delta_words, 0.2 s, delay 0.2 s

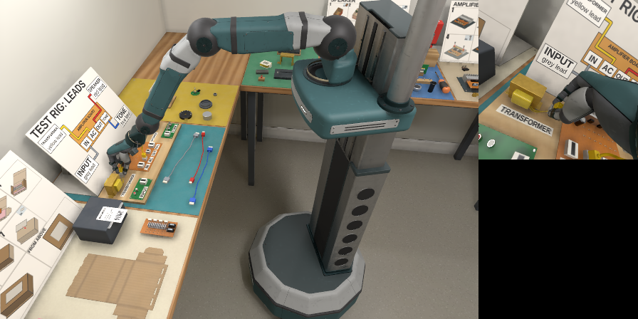R -445 870 860, -10 98 -19, -96 -4 26, 3, tips 13 33 124, 16 58 126, 6 44 66. Base. Camera 1711, -1 69 72, 100 2 0

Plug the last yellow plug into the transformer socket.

R right 2 up 11 away 4 tipaway 5 ccw 5 tipright 4 open 4t502501500i500502500m500500510 B500500500
